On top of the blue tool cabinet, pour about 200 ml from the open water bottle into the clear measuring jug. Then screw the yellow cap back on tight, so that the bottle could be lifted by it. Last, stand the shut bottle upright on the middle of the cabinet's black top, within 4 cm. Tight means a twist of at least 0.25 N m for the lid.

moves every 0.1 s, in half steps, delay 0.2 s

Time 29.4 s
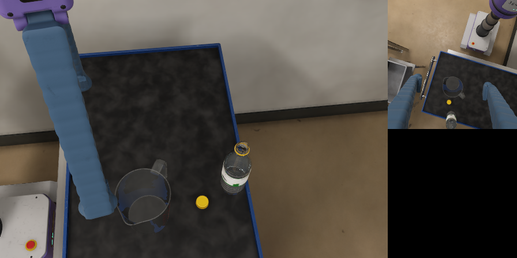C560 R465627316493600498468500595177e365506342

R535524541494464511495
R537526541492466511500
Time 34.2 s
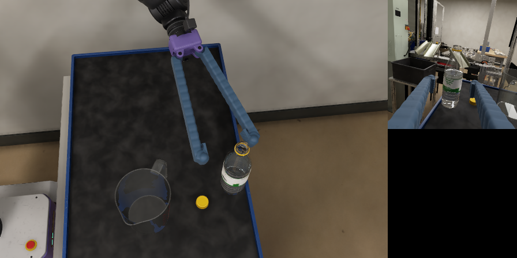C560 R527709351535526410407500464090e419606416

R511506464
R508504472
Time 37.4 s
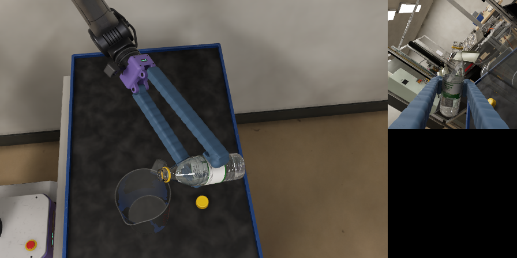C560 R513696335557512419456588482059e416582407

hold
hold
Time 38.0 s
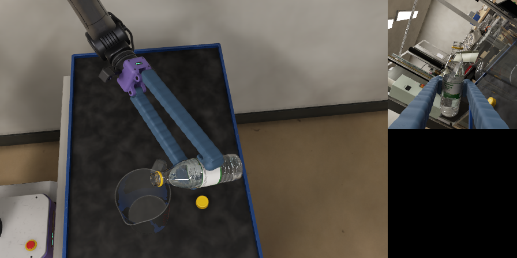C560 R511696334557510418462591485059e417583408

R505478503512500470500
R502480502512502470500
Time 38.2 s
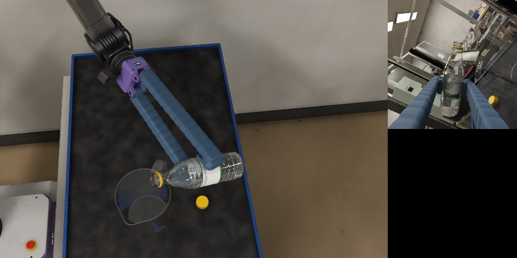C560 R512695334558509419469594488059e417583408

R500480500510500474500
R498482500507498479500
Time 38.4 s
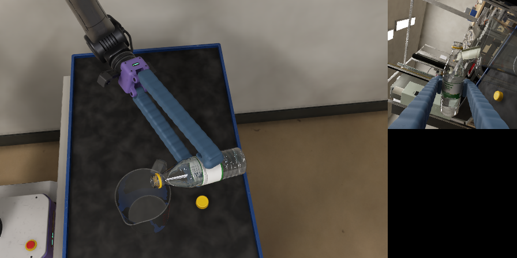C560 R513693335559505419482598493059e417585408

R498482500507500483500
R498482500506500483500
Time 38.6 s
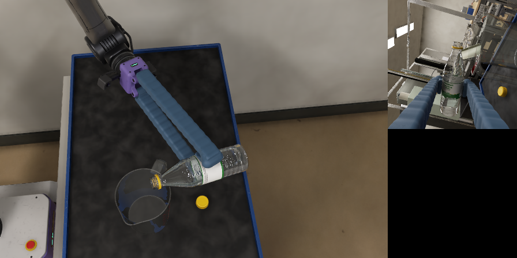C560 R513691335560502420490599496059e418586408

R496482499506502483500
R496482499506500483500
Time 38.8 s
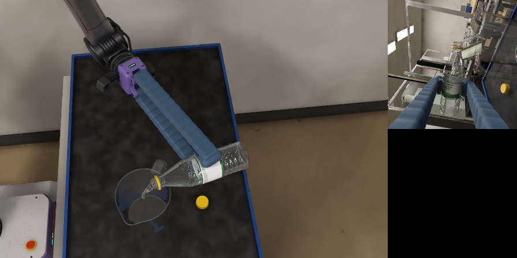C560 R513690335560501420495600498059e418586408

R496482499504500487500
R496486499503500493500
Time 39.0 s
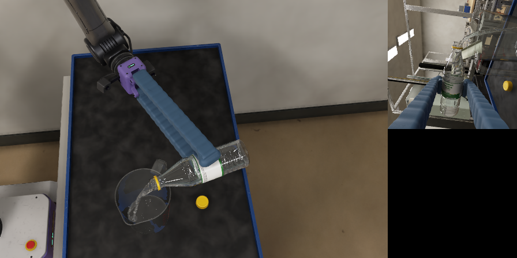C560 R513688335559499420503600501059e418587408

hold
hold
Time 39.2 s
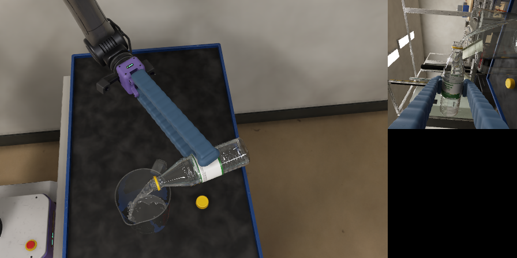C560 R512687335559498420506600502059e418587408

hold
hold
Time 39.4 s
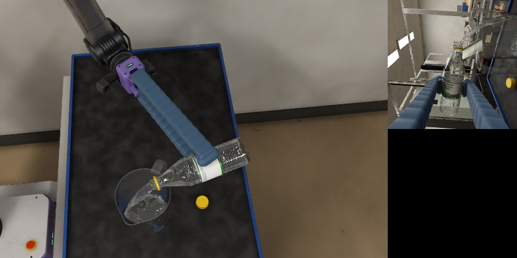C560 R512687334559498420506600502059e418586408

hold
hold
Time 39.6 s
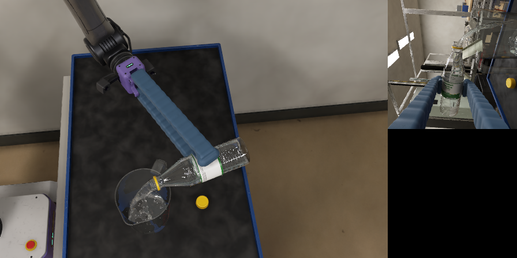C560 R512687334559498420506600502059e418586408

hold
hold
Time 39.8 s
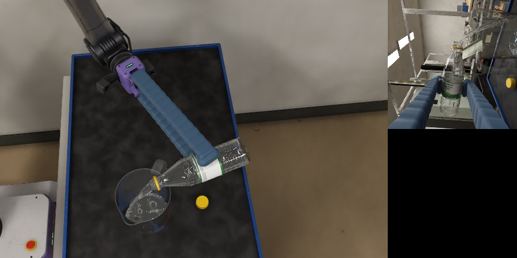C560 R512687334559498420506600502059e418586408

hold
hold
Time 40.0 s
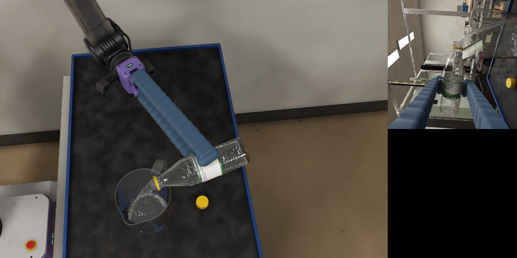C560 R512687334559498420506600502059e418586408

hold
hold
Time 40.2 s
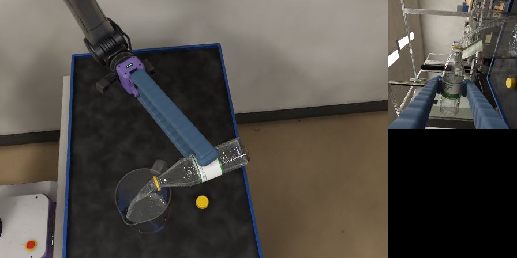C560 R512687334559498420506600502059e418586408

hold
hold
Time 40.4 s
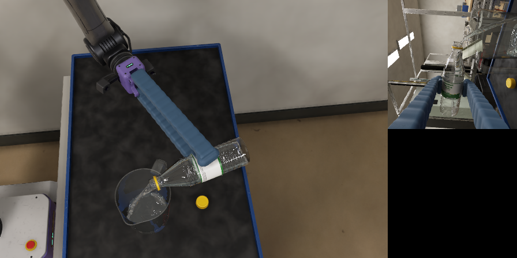C560 R512687334559498420506600502059e418586408

hold
hold
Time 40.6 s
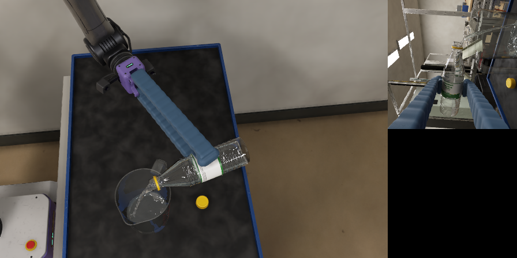C560 R512687334559498420506600502059e418586408

hold
hold
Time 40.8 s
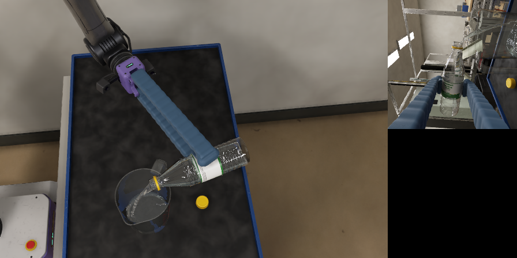C560 R512687334559498420506600502059e418586408

hold
hold
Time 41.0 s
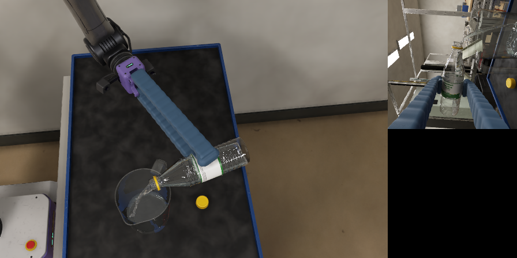C560 R512687334559498420506600502059e418586408

hold
R498498500
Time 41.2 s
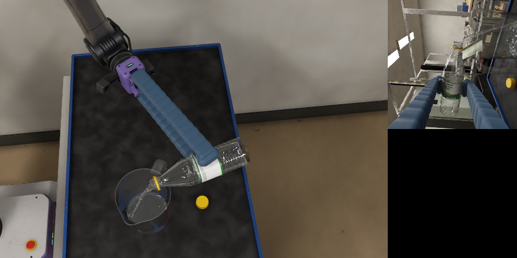C560 R512687334559498420506600502059e418586408

R498506500496500511500
R500516502489500524500
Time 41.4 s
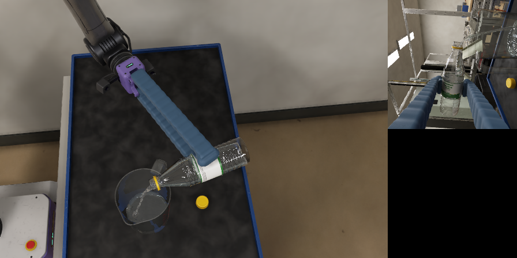C560 R512687335559498420506600502059e418586408

R500520500488500530500
R498518500490498530500
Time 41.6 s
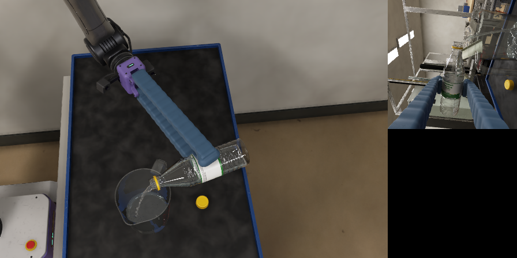C560 R513689335559500419497600498059e418587408

R496514499490498530500
R491510497488500530500
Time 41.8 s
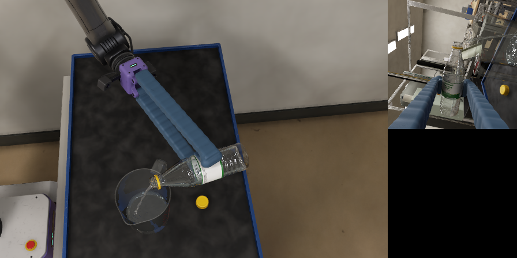C560 R513692335559504420486599494059e418586408

R491512497488500530500
R491510497490500526500
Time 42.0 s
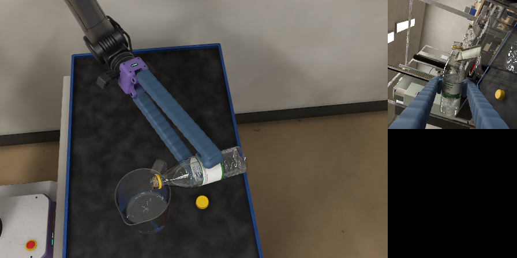C560 R512694334559507419474596489059e417584408

R491502497494500515500
R496496501
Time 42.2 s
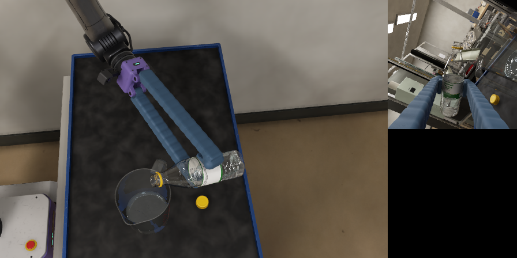C560 R512695334558509419466593486059e417584408

hold
hold
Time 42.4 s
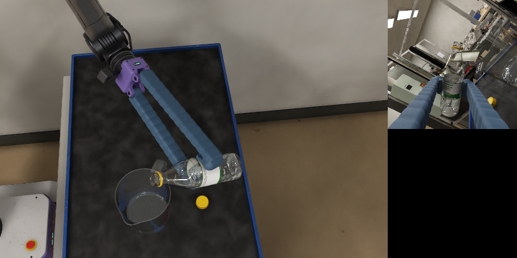C560 R511696334558510419462591485059e417583408

hold
hold
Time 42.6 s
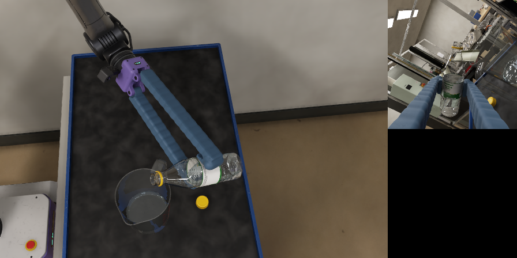C560 R511696334558510419462591485059e417583408

hold
hold
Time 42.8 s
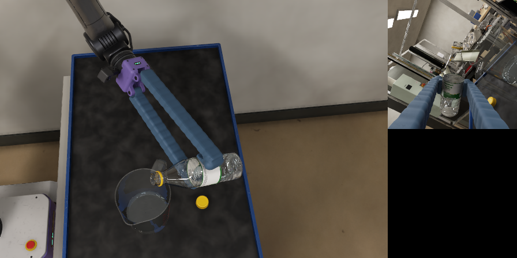C560 R511696334558510419462591485059e417583408

hold
hold
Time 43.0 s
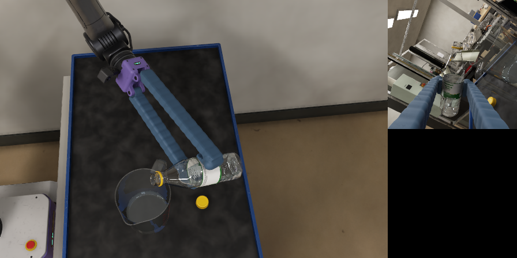C560 R511696334558510419462591485059e417583408

hold
hold
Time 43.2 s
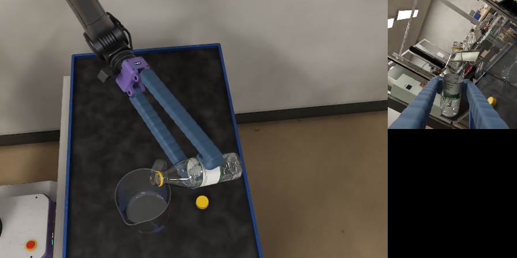C560 R511696334558510419462591485059e417583408

hold
hold
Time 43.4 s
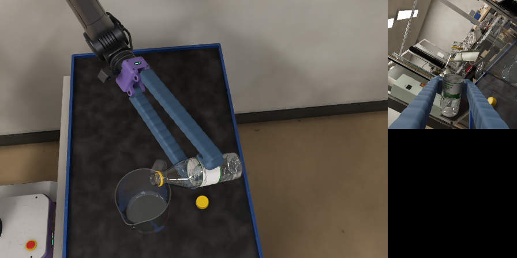C560 R511696334558510419462591485059e417583408

hold
hold
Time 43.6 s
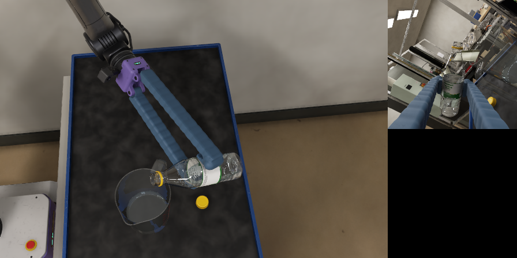C560 R511696334558510419462591485059e417583408

hold
hold
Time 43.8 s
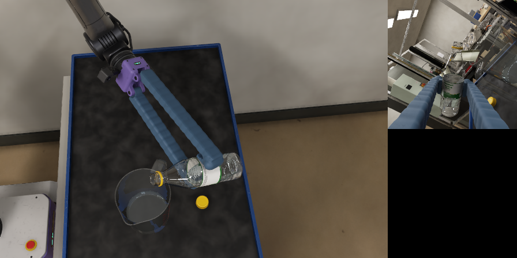C560 R511696334558510419462591485059e417583408

R505496503495500509500
R513496508491500520500
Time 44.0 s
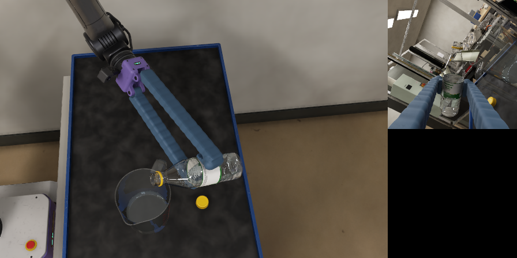C560 R511696334558510419462591485059e417583408

R517496516490500528500
R513496520491500532500
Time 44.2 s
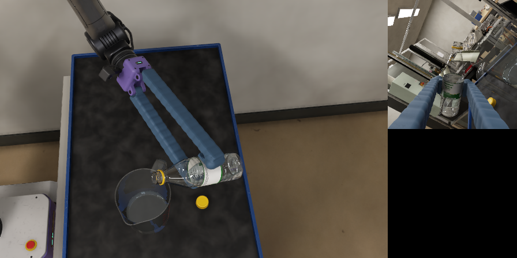C560 R513696335556512418455588482059e417583408

R506496525489498532500
R498496529487498532500
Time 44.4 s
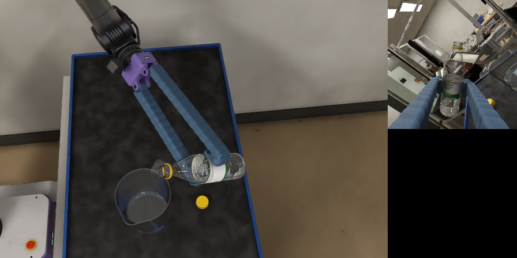C560 R515696337554515417445581479059e416581409

R491496534487498532500
R482496539487498532500
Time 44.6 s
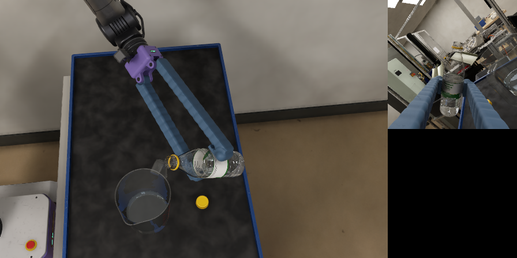C560 R515696339553517417438574476059e415580410

R472496545487498532500
R465496548487500532500
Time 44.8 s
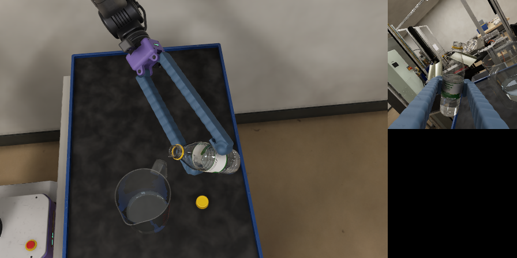C560 R513696345550520416427562471059e413579413

R461496550487502532500
R461498550486500530500
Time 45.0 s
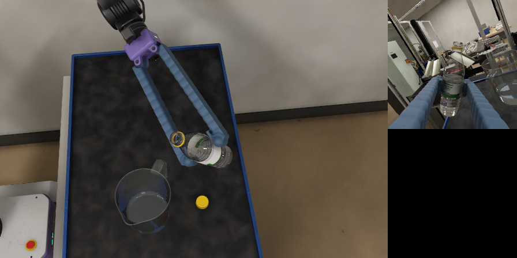C560 R510696350548522415420550468059e411578417

R459500553487500532500
R459504549487500532500
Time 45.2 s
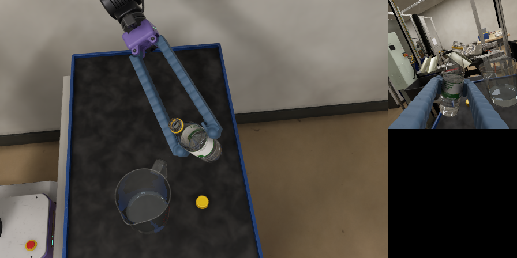C560 R506696356545524414414538466059e409578422

R463512548487500532500
R466526542486500530500
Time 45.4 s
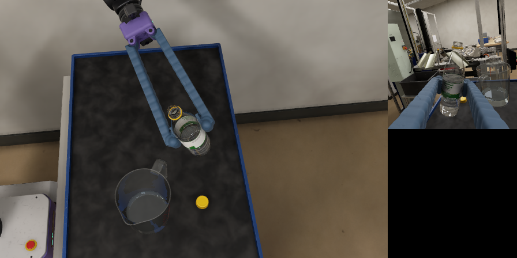C560 R501697361542525413410525464059e407579426

R475544534488500526500
R483558523491500520500
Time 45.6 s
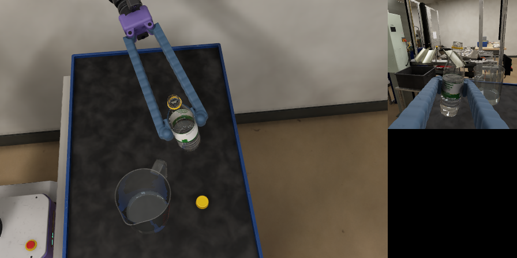C560 R498700366539526411408512463059e406582430

R491550509496500511500
R494534503499498504500
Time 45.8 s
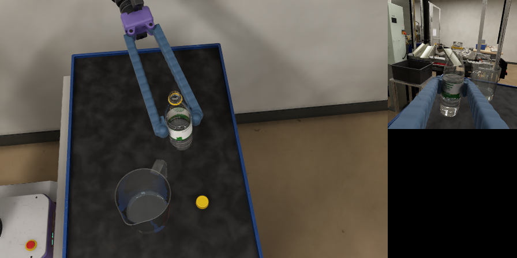C560 R496705369536526410407505464059e406586432

R496514501
R498502500
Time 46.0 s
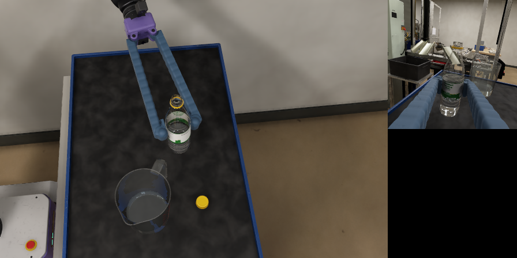C560 R496711369535525410407501464058e407593433

R500496500502500502500
hold
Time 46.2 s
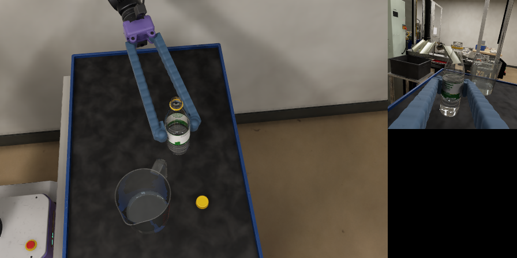C560 R496712369536525410407501463058e407594434

hold
hold
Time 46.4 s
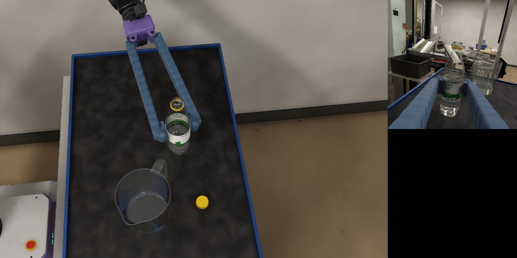C560 R496712369536526410407500463059e407594433

hold
R498496498498500500540
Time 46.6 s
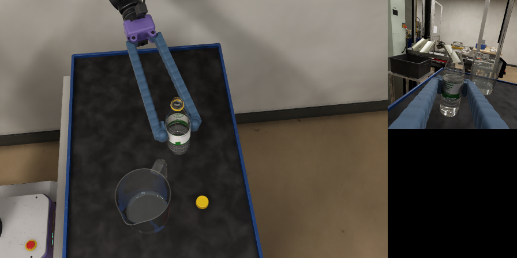C560 R496712369536526410407500463059e407594433

R498496500498500500540
R498496500500500500540
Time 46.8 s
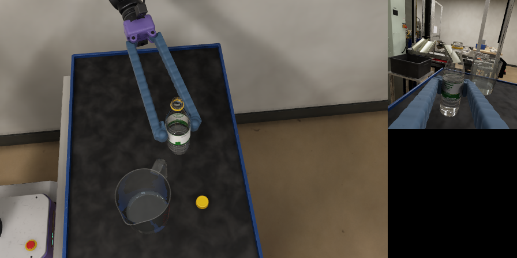C560 R496712369536526410407500463060e408594433

R496496501500500500526
hold
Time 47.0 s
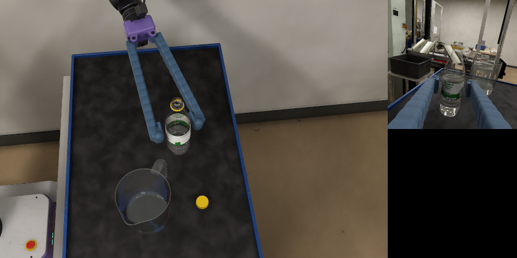C560 R496712369536526410407500463100e407594434

R498498500
hold
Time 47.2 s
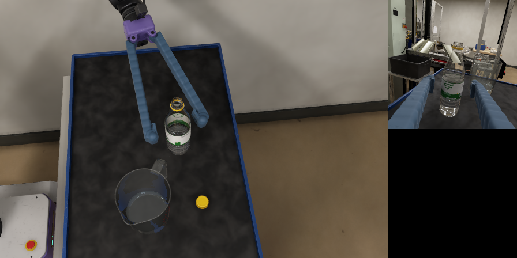C560 R496712369535526410407500463106e407594434

hold
hold
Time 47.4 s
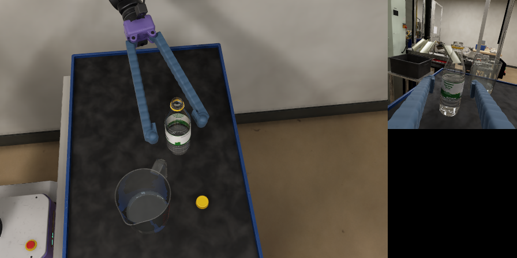C560 R496712370535526410407499463106e407595434

R498476498510500502503
R498454498521500507507
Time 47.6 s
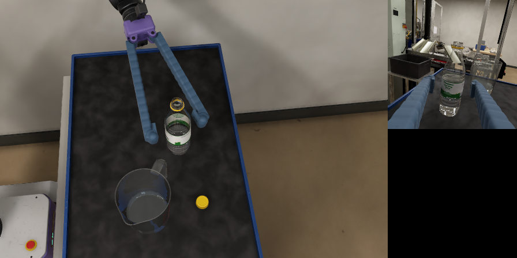C560 R496712369535526410407500463106e407595434

R496440499530500512500
R498442498532500513500
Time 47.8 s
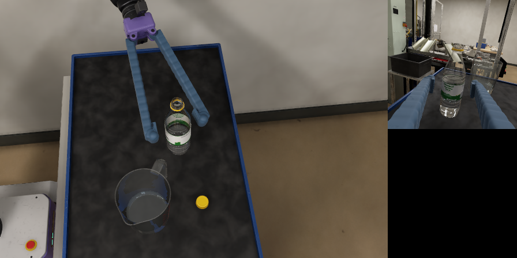C560 R496710370536530411407500463111e407591433

R501446496533502515500
R501448492535502515500
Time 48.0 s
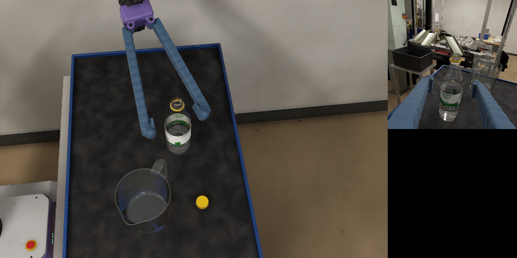C560 R495703369535541416408500462113e404577428

R502450488535498515500
R504456485535496515503
